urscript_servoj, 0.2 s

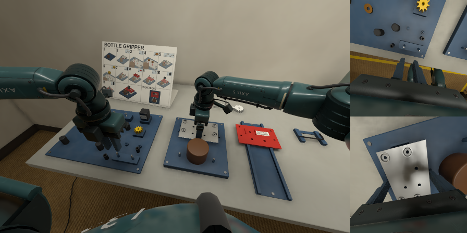R joints 90 8 -101 71 -86 80 -28, 514 1 859, 0 0 -100, -100 -2 0, 105. L joints 123 68 -120 136 -82 82 -115, 314 251 938, 1 0 -100, 2 -100 0, 22. Torso joints 344. Base. Head 12 42. Camera 111 17 1279, 73 15 -67, 21 -98 0
servoj([1.5774, 0.1413, -1.7566, 1.2414, -1.5045, 1.3947, -0.4930]) # right
rq_move(13) # right
servoj([2.1472, 1.1900, -2.0932, 2.3778, -1.4240, 1.4376, -2.0011]) # left
rq_move(204) # left
set_torso([0.344])
set_base([0.000, 0.000, 0.0000])
set_head([0.2094, 0.7329])

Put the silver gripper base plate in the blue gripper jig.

servoj([1.5749, 0.1462, -1.7534, 1.2429, -1.5021, 1.3900, -0.4969]) # right
rq_move(0) # right
servoj([2.1544, 1.1903, -2.0854, 2.3758, -1.4118, 1.4465, -2.0034]) # left
set_base([0.000, 0.000, 0.0001])
